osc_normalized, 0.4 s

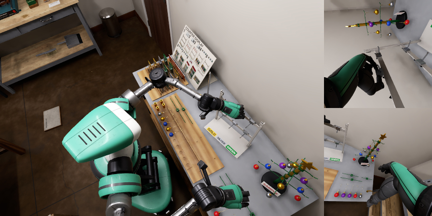R 506 -310 433, 0 0 -100, 100 0 0, 96, tips 15 -12 123, 21 106 124, 4 106 125, -13 107 122, -28 104 102. L 711 106 308, 73 39 -56, -49 87 -4, 9, tips 18 -30 106, 18 -64 109, 7 -44 63, -10 -43 57, -22 -41 52. Base. Camera 354 -392 1301, -5 51 -86, 98 -12 -13

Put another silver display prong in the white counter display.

[0.000, 0.000, 0.000, 0.000, 0.000, 0.000, -1.00, 0.000, 0.000, 0.000, 0.000, 0.000, 0.000, 0.000, 0.000, 0.000, 0.000, 0.000, 0.000, 0.000, 0.000, 0.000, 0.027, 0.017, -0.024, 0.000, 0.000, 0.000, 1.00, -0.006, 0.002, 0.004, 0.004, 0.011, -0.010, 0.000, 0.000, 0.000, 0.000, 0.000, 0.000, 0.000, 0.000, 0.000, 0.000, 0.000, 0.000]
